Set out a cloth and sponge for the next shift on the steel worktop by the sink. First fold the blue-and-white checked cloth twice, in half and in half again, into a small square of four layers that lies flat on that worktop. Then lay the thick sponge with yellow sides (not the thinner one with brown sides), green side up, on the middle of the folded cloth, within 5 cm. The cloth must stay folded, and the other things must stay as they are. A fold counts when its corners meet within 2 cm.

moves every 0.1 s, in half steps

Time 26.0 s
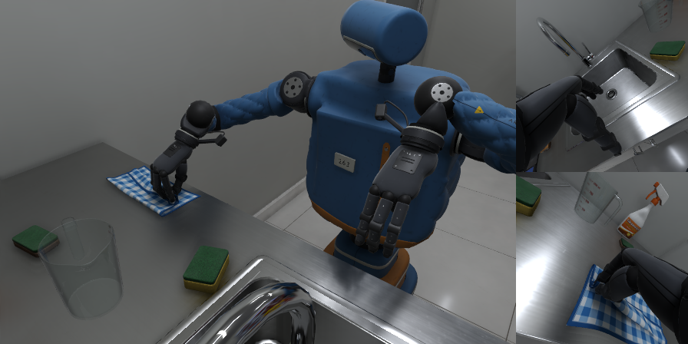C530 R445633449493599493428490431000t515540623i524552625m506553624r487552621e463619542 L553598375500600500564500577096t517513622i529394623m506393625r482393621e635575358

Rt502483500i502518501m500514500r498520500
Rt502479501i502520499m500517500
Rt500487501i501511500m500508500r499508500
Rt500496500i500504499m500505500
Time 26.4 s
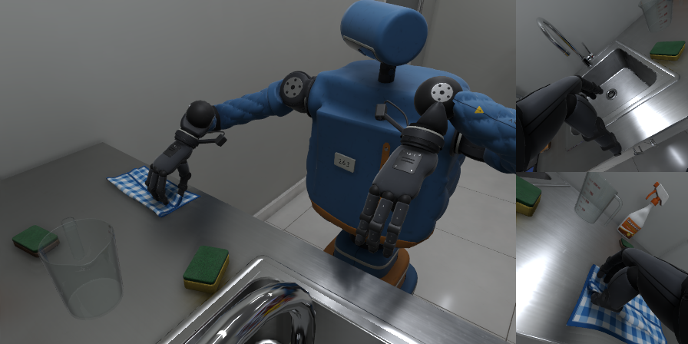C530 R445633449493599493428490431033t517522623i526572624m506571625r485570621e463619542 L553598375500600500564500577096t517513622i529394623m506393625r482393621e635575358

hold
Ri500499500
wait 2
R499498504508492493500t500496500i500504500m500504500r500504500
R497498505516486485500t500493500i501507500m500507500r499507500
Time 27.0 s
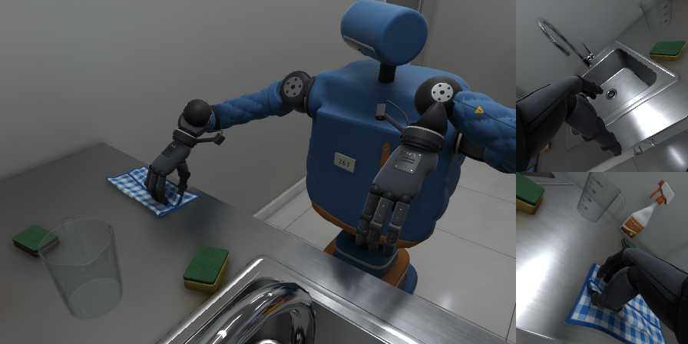C530 R445633450497600497431495428035t517521623i526573625m506573624r485573621e463618542 L553598375500600500564500577096t517513622i529394623m506393625r482393621e635575358

R499498506520492482500
R501498506520498482500
R501498506520498482500
R501500506518500483500
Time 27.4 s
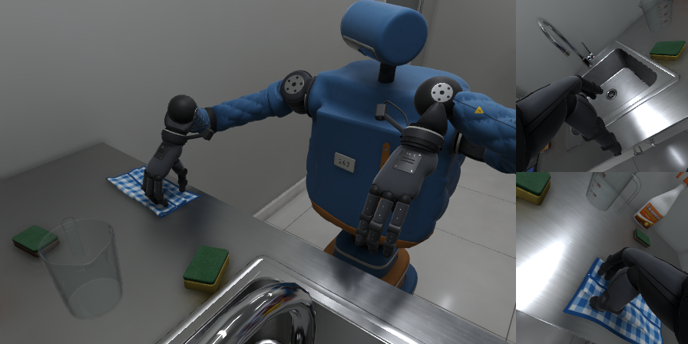C530 R445633452511599512434516427046t517516623i526578625m506578624r485578621e461617534 L553598375500600500564500577096t517513622i529394623m506393625r482393621e635575358

R505500507510500490500
R510498512
R511498515
R512498513
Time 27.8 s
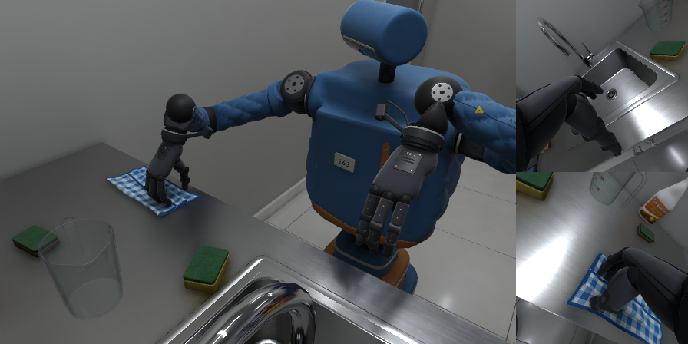C530 R447634454514598515434520427046t517515623i526578625m506578624r485578621e460616534 L553598375500600500564500577096t517513622i529394623m506393625r482393621e635575358

R508498508
hold
hold
R497496497492500508500t500503500i500498500m500497500r500497500
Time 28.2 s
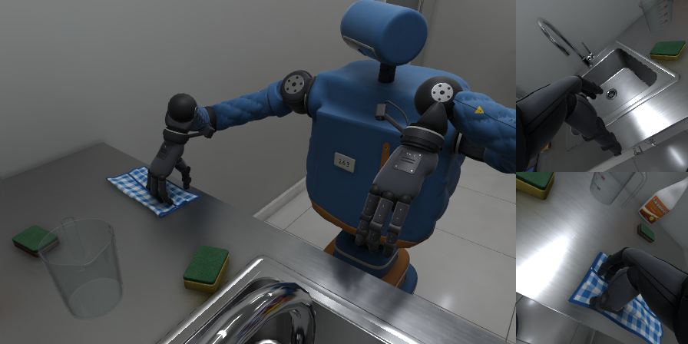C530 R447634454513598514434519427046t517516623i526578625m506578624r485578621e460616535 L553598375500600500564500577096t517513622i529394623m506393625r482393621e635575358

R491496494482502517500t500505500i500495500m500495500r500495500
R489498494480502518500r500494500
R491504494482500517500t500504500i500495500m500496500
R497510495490500510500t500502500i500499500m500499500r500495500
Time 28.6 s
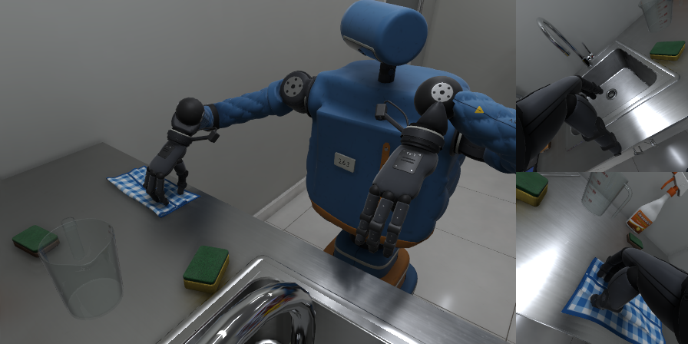C530 R444635452500600501432501426035t517520623i526572625m506572624r485572621e462617542 L553598375500600500564500577096t517513622i529394623m506393625r482393621e635575358

R500514498495500503500t500510498i500494499m500497499r500499500
R502508500t500499500i500500501m500499500
Rt500505500i500496500m500498500r500496500
Rt501509499i499494499m500496500
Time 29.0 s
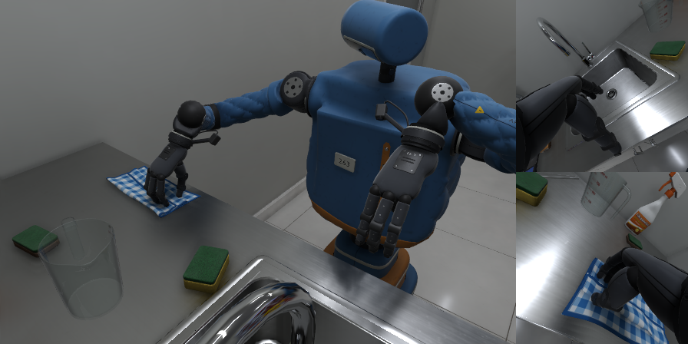C530 R444636452499600499432499426029t517524623i526570625m506570624r485569621e463617544 L553598375500600500564500577096t517513622i529394623m506393625r482393621e635575358

Rt501510499r500495500
Ri500494499m500496500r500496500
R500504500t501515495i499490497m500493498r500496500
R498502498t502526489i499483495m500490497r500496500
